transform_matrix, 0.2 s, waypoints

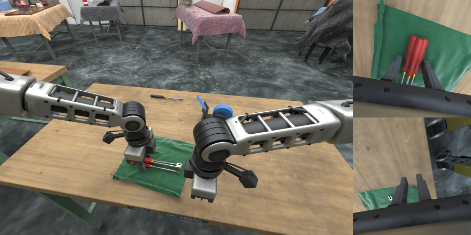R 291 -51 911, 0 0 -100, -99 16 0, 20. L 393 126 864, 0 0 -100, 99 -13 0, 43. Base. Camera 123 4 1325, 73 3 -68, 5 -100 0
right matrix: -0.160 -0.987 0.000 0.291 -0.987 0.160 0.002 -0.051 -0.003 0.000 -1.000 0.911; gripper: 0.020
left matrix: 0.134 0.991 -0.001 0.393 0.991 -0.134 -0.001 0.126 -0.001 -0.001 -1.000 0.864; gripper: 0.043
base: 0.000 0.000 0.000

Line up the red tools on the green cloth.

right matrix: -0.159 -0.987 -0.001 0.291 -0.987 0.159 0.001 -0.051 -0.001 0.001 -1.000 0.911
left matrix: 0.135 0.991 -0.001 0.393 0.991 -0.135 -0.002 0.126 -0.002 0.000 -1.000 0.864; gripper: 0.039
